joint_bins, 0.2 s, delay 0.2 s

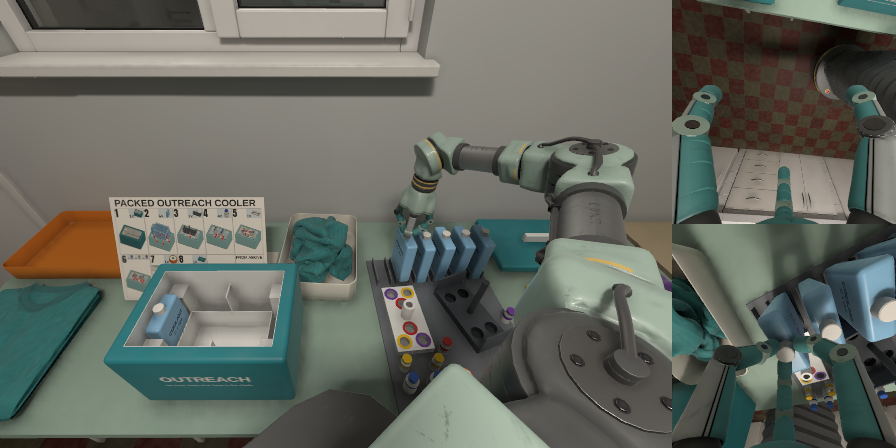R joints 89 78 -105 81 -108 84 -23, 428 -572 184, 4 7 -100, -100 -1 -4, 17, tips 0 -14 145, 18 10 146, -13 8 144. L joints -14 133 17 85 -85 112 -119, 413 463 542, 0 0 -100, 0 -100 0, 142, tips 0 82 147, 71 -41 147, -71 -41 147. Torso joints 485. Base. Head -38 41. Camera 92 -54 729, 59 -46 -66, -62 -79 0

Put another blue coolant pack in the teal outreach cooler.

132 128 123 128 129 127 128 4 128 128 128 128 128 128 128 128 128 128 129 128 127 128 129 127 255 128 128 128 128 128 128 128 128 128 127 128 128 128 128 128
